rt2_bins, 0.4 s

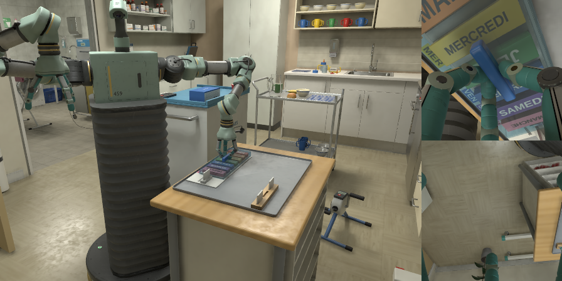R 374 -252 392, 0 0 -100, 0 100 0, 142, tips 0 -82 147, 71 41 147, -71 41 147. L 205 417 54, 0 -1 -100, 77 64 -1, 8, tips 0 17 146, 6 -8 143, -5 -7 143. Base. Camera 1453 -160 584, -88 35 -31, 37 93 0

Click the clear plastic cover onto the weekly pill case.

0 128 128 128 128 128 128 0 128 128 128 128 128 128 128 128 128 128 128 127 128 128 128 228 128 143 134 140 119 136 116 119 135 128 128 128
